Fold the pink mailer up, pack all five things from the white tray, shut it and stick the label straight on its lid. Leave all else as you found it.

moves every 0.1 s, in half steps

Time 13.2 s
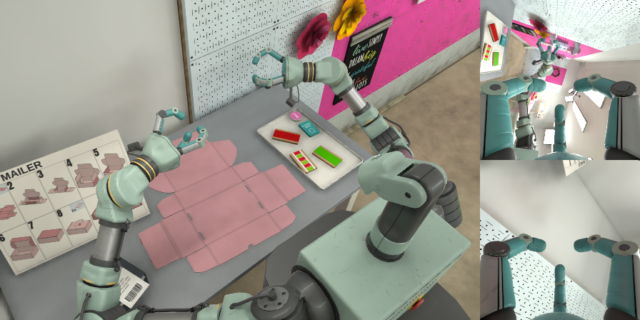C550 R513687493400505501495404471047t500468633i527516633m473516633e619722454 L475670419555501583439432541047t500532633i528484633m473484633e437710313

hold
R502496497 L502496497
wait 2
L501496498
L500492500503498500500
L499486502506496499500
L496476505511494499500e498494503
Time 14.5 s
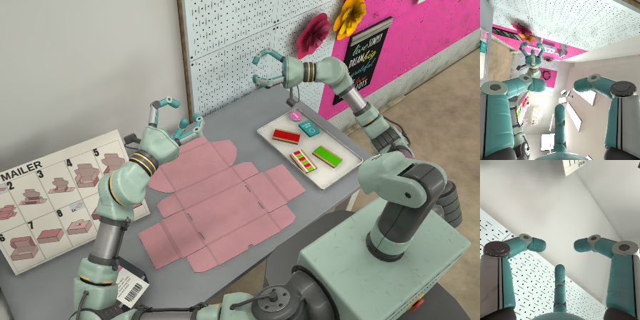C550 R514687493400505501495404471047t500468633i527516633m473516633e619722454 L473661422548486586434430526047t500532633i528484633m472484633e435706312

L463424504536478487500e492470494
L457420499537474486500e493470492
L451420494538472484500e493472492
L444420486541470484500e495472491
L439422480541470484500e495472491
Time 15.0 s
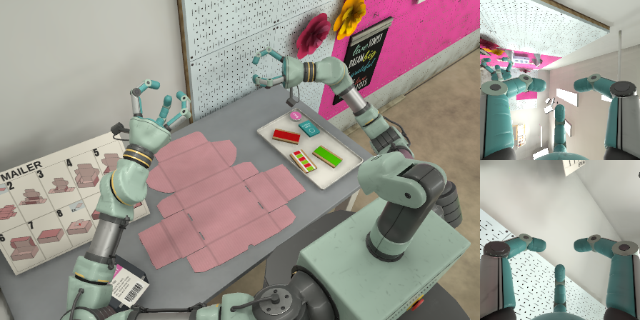C550 R514687493400505501495404471047t500468633i527516633m473516633e619722454 L463645422531461587426433496047t500532633i528484633m472484633e434700309

L436426475539468483500e496472492
L432434469537466483500e496474489
L431442465535466485500e497478490
L433450462532466485500e497480490
L438456459530468488500e497478488
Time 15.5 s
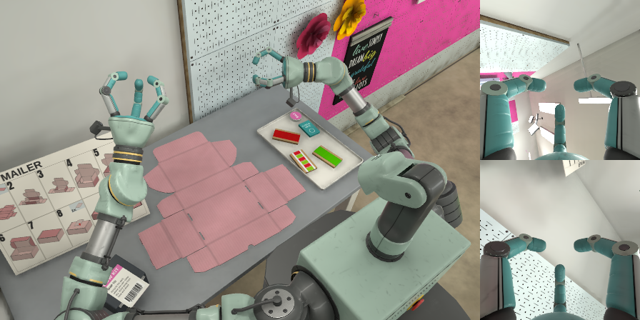C550 R514687493400505501495404471047t500468633i527516633m473516633e619722454 L449632416507438578424446464047t500532633i528484633m472484633e433694306

L447464460526472490500e497478490
L453470463522476492500e499486494
L462476467518480494500e500490497
L474482474512484494500e500494500
L485490483508490496500e500498503
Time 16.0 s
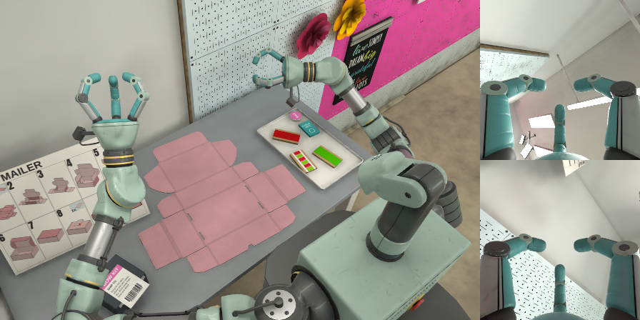C550 R514687493400505501495404471047t500468633i527516633m473516633e619722454 L439626410492427568428457445047t500532633i528484633m472484633e433691303

L493492489e501500506
Le499500504
hold
hold
hold
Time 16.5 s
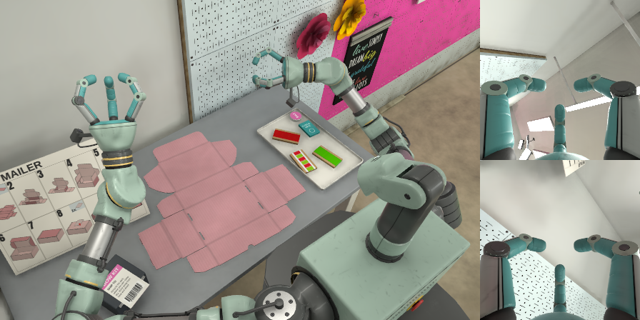C550 R514687493400505501495404471047t500468633i527516633m473516633e619722455 L438626408490426567429459443047t500532633i528484633m472484633e433690303

hold
hold
R501494498
R502490501502502504500e496496499
R501482506504504508500e497494500
R498474512506508512500e500490503
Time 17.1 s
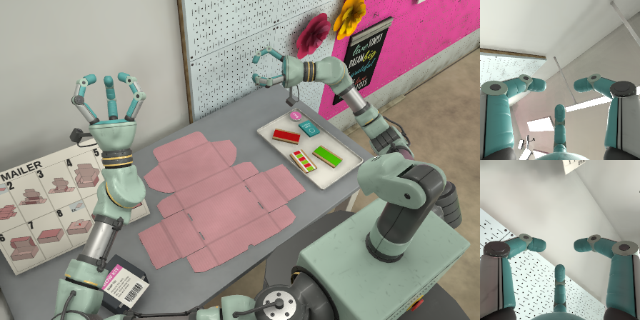C550 R513686493400504502496404471047t500468633i527516633m473516633e619722455 L438626408490426567429459443047t500532633i528484633m472484633e433690303

R499464514509510515500e503486505
R498454519511514519500e504482508
R501444524513516523500e507480508
R505438529513520526500e507480508
R509432533513522528500e508478509
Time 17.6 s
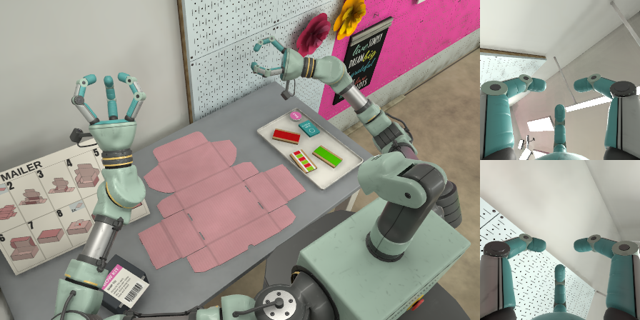C550 R513677498401490511505407464047t500468633i527516633m473516633e621719456 L438626408490426567429459443047t500532633i528484633m472484633e433690302

R514428537513526531500e511476509
R522424540514528534500e511474509
R529422544514532537500e514472508
R538422546514534537500e514472508
R547426547511536537500e514472508
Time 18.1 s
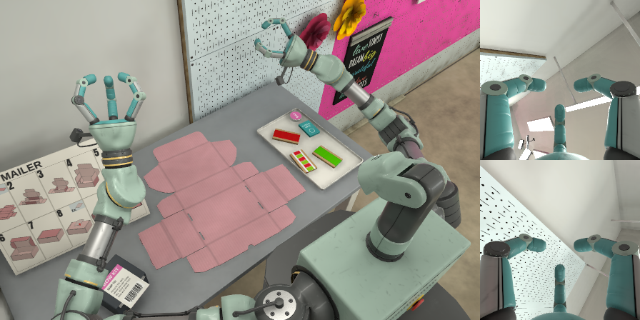C550 R516664506408469525517413454047t500468633i527516633m473516633e624713458 L438626408490426567429459443047t500532633i528484633m472484633e433690302

R557430548511538537500e515474507
R564434548510540536500e513476506
R571440546508540535500e513476506
R575448544508540532500e512478504
R577456541508540529500e512478504
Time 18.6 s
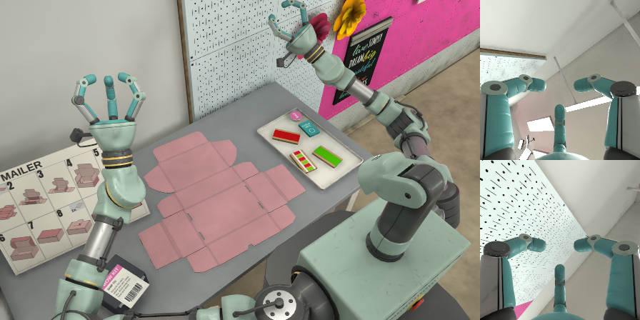C550 R529650517429445545524422442047t500468633i527516633m473516633e629707459 L438626408490426567429459443047t500532633i528484633m472484633e433690302

R577462538506540528500e510480503
R576468533506538525500e510480503
R572474529505536522500e509482502
R567480522503532518500e509484502
R558484518503528515500e507488501
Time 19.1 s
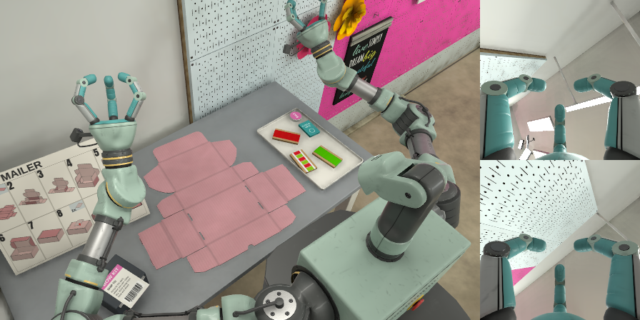C550 R543644524450434557521428434047t500468633i527516633m473516633e632703459 L438626408490426567429459443047t500532633i528484633m472484633e433690302

R548486513503522512500e503488502
R537490509503516510500
R525492504
R514496501500506503500
hold
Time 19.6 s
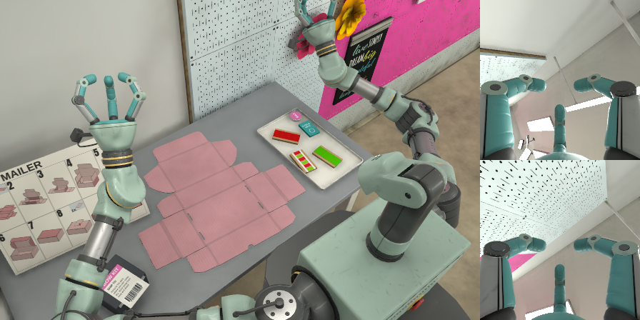C550 R551642527463430561517430431047t500468633i527516633m473516633e634702459 L438626408490426567429459443047t500532633i528484633m472484633e433690303

hold
hold
hold
R497508508493506499500 L478506508498496486500
R492522519484510498500 L448518520497494472500
R484546533469518493500 L413542535492490453500
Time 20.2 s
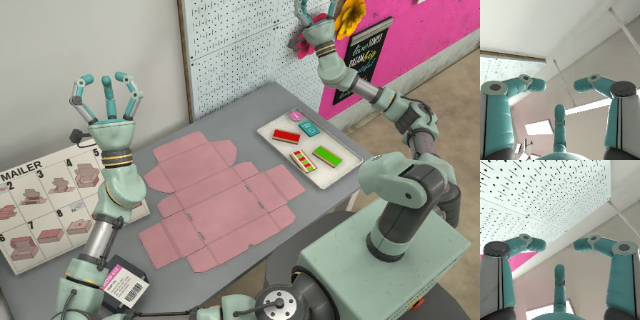C550 R551644529464432564515428432047t500468633i527516633m473516633e633702459 L435627410485427567427462442047t500532633i528484633m472484633e433690304

R478568544457522486500e468498508 L387566548486486438500
R469590545448524479500e468492508 L378594556479484427500
R465604541444522471500e467486509 L379618562474480423500
R455618531440518463500e464484510 L395636562467480423500
R448630520439514454500e458484510 L411652560461478423500
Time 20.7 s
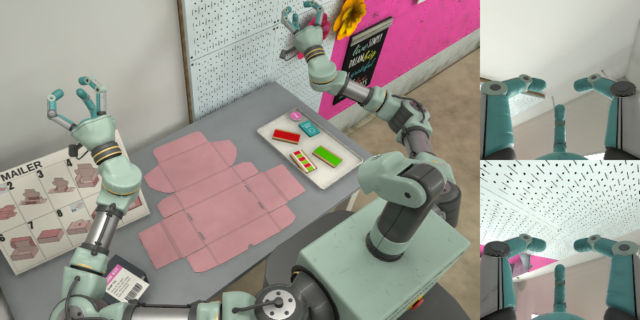C550 R546659537468457585498411455047t500468633i527516633m473516633e628701460 L413642419452448571422487438047t500532633i528484633m472484633e433692311

R441644507438508446500e458480510 L432666553455480425500
R441654491438502440500 L449676544451482427500
R444660468437496435500 L471682533446484429500e504494547
R444660445438488430500 L491686524442486431500e505494548
R450658422439478426500 L511686512438490433500e505490545
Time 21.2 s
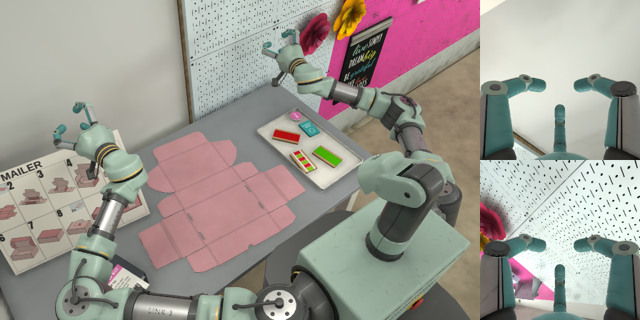C550 R535690538466508594461408493047t500468633i527516633m473516633e621698462 L400678429430500571429504430047t500532633i528484633m472484633e433692320

R454652404440470424500 L530684501434494435500
R461646392440460421500 L552676490431500435500
R465636383441452423500 L575668483431504435500
R473622374441444423500 L594656478431510435500
R480608359442436425500 L608640476431514435500
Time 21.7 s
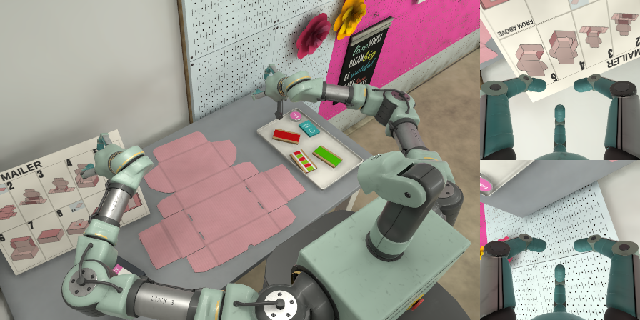C550 R526721518465560572419442509047t500468633i527516633m473516633e615693463 L408715429441558556432502426047t500532633i528484633m472484633e435691327

R492592343441428430500 L619620469433520436500
R502576328441422435500 L628600461436524436500
R514562322441416440500 L634582454437528435500
R524548322441412445500 L634562451441530435500
R528530343445420456500 L623540452451530443500
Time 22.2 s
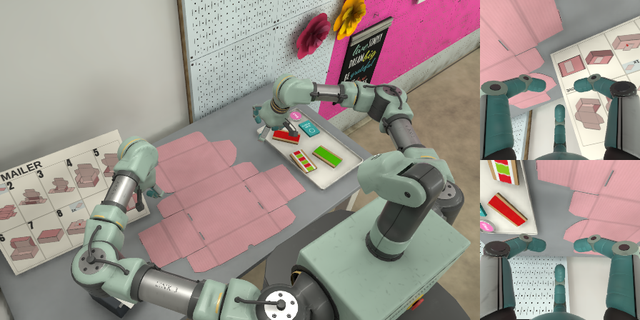C550 R525740486477594526404482477047t500468633i527516633m473516633e609689463 L432739422481595526423502436047t500532633i528484633m472484633e437690336

R527514373454432468500 L603522457461526453500
R519504415468456479500 L569508471475518467500
L539502483487510482500
hold
L507498495
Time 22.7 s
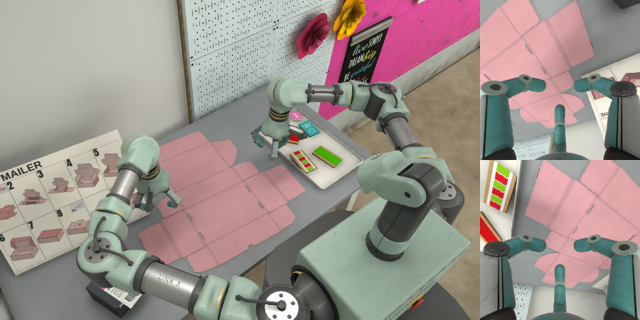C550 R530743465491599496416490447047t500468633i527516633m473516633e605688463 L449744415508599506416510446047t500532633i528484633m472484633e438689340

hold
hold
R488514511 L498514516
R473534527 L491534537
R453564549 L484562562
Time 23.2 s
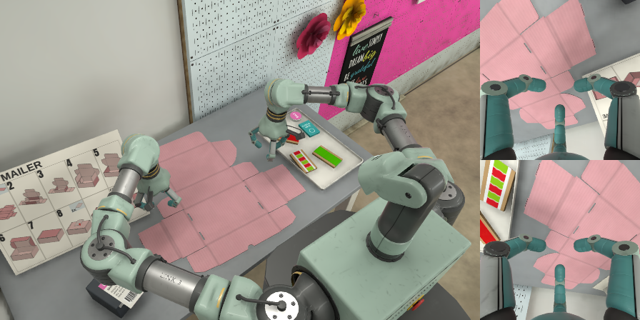C550 R527746467491599495416490447047t500468633i527516633m473516633e604689463 L448747418509599506416511447047t500532633i528484633m472484633e439690342

R442588564 L480584579
R443610562 L482606580
R453622549 L485616570
R470610528 L492606545
R484586510 L500586523
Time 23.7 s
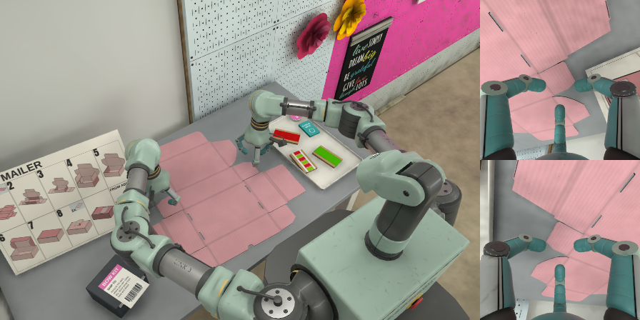C550 R517767478492599494416490447047t500468633i527516633m473516633e590702459 L444767432510599505416511446047t500532633i528484633m472484633e449702357

R492552501 L502554507
hold
hold
hold
hold
hold
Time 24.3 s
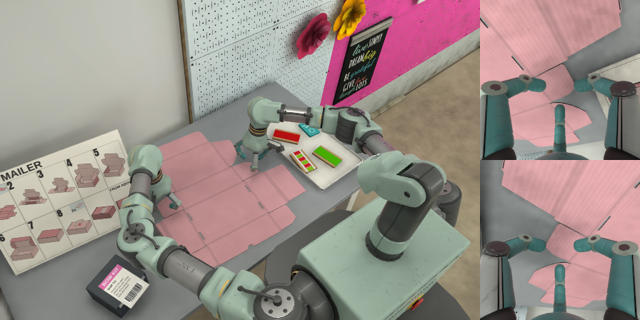C550 R516773478491599495416490447047t500468633i527516633m473516633e588706457 L445772432509599506416511446047t500532633i528484633m472484633e451706359

R502520494 L504520498
R502542491 L505542497500502500500
R500554490 L507554498
R498548493 L506548499
R497534495 L506532502
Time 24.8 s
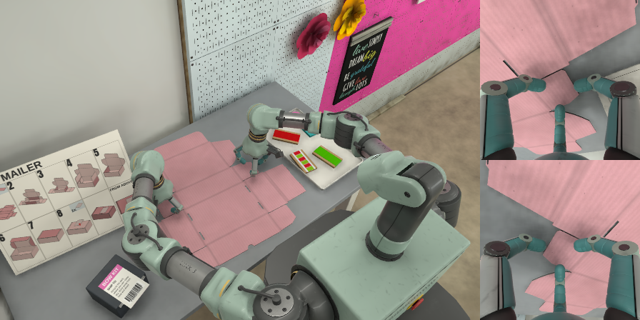C550 R516780477491599495416490447047t500468633i527516633m473516633e587710456 L445780432509599506416511447047t500532633i528484633m472484633e453710360

R495522493 L509518502
R489510488 L515506507
R484504485 L521500509
R484502485 L518498509
hold
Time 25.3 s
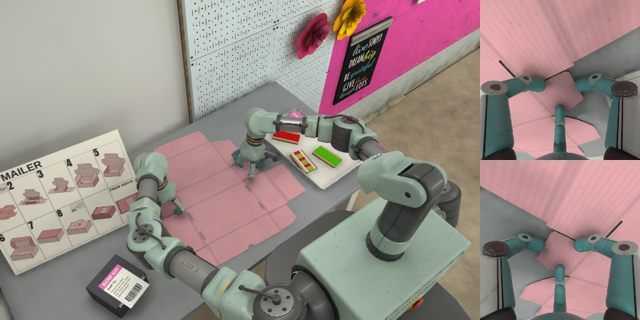C550 R514782476492600495416490447048t500467632i527515633m473516633e585712454 L447782434509599506416510447048t500533633i528484633m472484633e455711362

R492498491t500502500 L510494503
R493492492t500504500 L510488503t500496499
R493482492 L509480502t500495499
R490472490t500506500 L507472501
R481460482t500507499 L508460499t500493498
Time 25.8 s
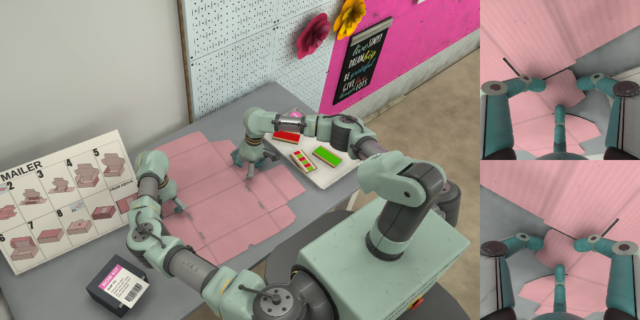C550 R514781476492600496416491447050t500464634i527516633m473516633e584711455 L448781434509599505416510447050t500536634i528484633m472484633e454710362

R470450476 L510450497t500492498
R455446467t500509497 L514444501
R441444458498500503500t500510496 L521444506t500491497e497468510
R429450451494500508500t500512495 L533452516503500492500t500490497
R434462458493500512500t500500499 L533464516506500489500t500500499
